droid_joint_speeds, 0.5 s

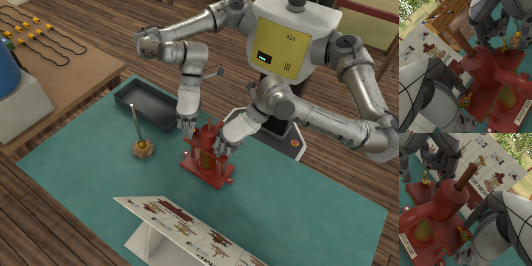R joints 74 44 -40 98 -116 88 -145, 628 -50 170, 0 0 -100, 90 43 0, 25, tips 14 25 134, 16 85 136, 7 47 80, -11 43 72. L joints 76 53 -47 100 -109 81 -144, 626 90 169, 0 0 -100, -91 42 0, 27, tips 14 -24 134, 16 -89 136, 6 -47 80, -11 -43 71. Torso joints 529. Base. Camera 1078 298 878, -50 -36 -79, -59 81 1

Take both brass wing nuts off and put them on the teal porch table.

[0.01, -0.02, -0.01, -0.04, -0.01, -0.01, -0.02, 0.82, 0.000, -0.001, 0.000, 0.000, -0.020, 0.000, 0.000, 0.000, 0.000, 0.000, 0.000, -0.002, 0.01, -0.02, -0.01, -0.04, -0.01, -0.01, -0.02, 0.81, 0.000, -0.001, 0.000, 0.000, 0.018, 0.000, 0.000, 0.000, 0.000, 0.000, 0.000, 0.000, 0.000, 0.000, 0.000, 0.000]
